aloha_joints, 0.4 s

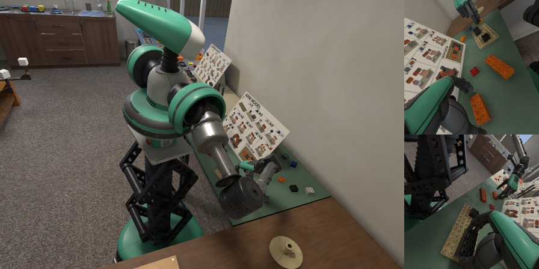R joints -32 69 7 119 98 -63 -79, 267 -278 73, 0 0 -100, -1 100 0, 57, tips 15 9 125, 24 81 126, 6 81 125, -10 43 56, -22 42 51. L joints 48 58 -77 109 81 -42 -37, 369 119 43, -1 1 -100, -22 98 1, 84, tips 15 3 124, 23 -96 125, 7 -97 125, -10 -40 66, -21 -39 59. Torso joints 343. Base. Camera -372 -743 884, 49 63 -60, 83 -54 11
[0.832, 1.015, -1.347, 1.904, 1.418, -0.739, -0.641, 0.88, 0.015, 0.003, 0.124, 0.023, -0.096, 0.125, 0.007, -0.097, 0.125, -0.010, -0.040, 0.066, -0.021, -0.039, 0.059, -0.556, 1.212, 0.123, 2.081, 1.710, -1.097, -1.381, 0.60, 0.015, 0.009, 0.125, 0.024, 0.081, 0.126, 0.006, 0.081, 0.125, -0.010, 0.043, 0.056, -0.022, 0.042, 0.051, 0.343, 0.000, 0.000, 0.000]

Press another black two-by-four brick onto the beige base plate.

[0.837, 1.020, -1.344, 1.914, 1.417, -0.743, -0.635, 0.88, 0.015, 0.002, 0.124, 0.023, -0.096, 0.125, 0.007, -0.096, 0.125, -0.010, -0.040, 0.066, -0.021, -0.039, 0.059, -0.488, 1.218, -0.015, 2.093, 1.668, -1.058, -1.398, 0.45, 0.017, 0.043, 0.118, 0.023, 0.064, 0.124, 0.005, 0.064, 0.121, -0.010, 0.043, 0.056, -0.021, 0.042, 0.051, 0.340, 0.000, 0.000, 0.000]
